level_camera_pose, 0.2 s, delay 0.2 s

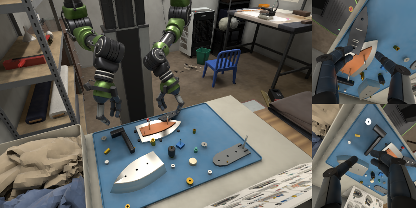R -182 438 525, 0 100 0, 35 0 93, 29, tips 0 -23 145, 12 23 147, -12 23 147. L 44 532 685, 2 100 -7, 83 -6 -55, 52, tips 0 35 145, 12 -34 147, -12 -34 147. Base. Camera 1419, -2 59 81, 100 4 0
R454609381500600500535500593029t500500500i500500500m500500500 L511633421502600493583494445052t500500500i500500500m500500500 B500500500

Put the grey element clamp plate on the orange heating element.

R454609381500600499535500593030i500500499m500500499 L507641426501598480569484429053
